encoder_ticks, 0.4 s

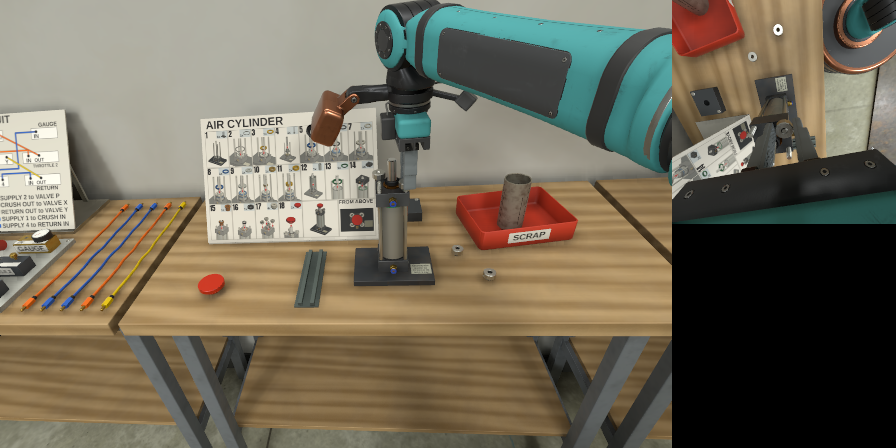R joints -14 -9 96 0 92 -66, 551 118 227, 0 0 -100, -98 18 0, 25. Base. Camera -18 317 539, 83 -10 -56, -17 -98 -9
1894,1950,3144,2048,3096,1297,25,0,0,2048

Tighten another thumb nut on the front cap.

1892,1948,3145,2048,3097,1777,17,0,0,2048
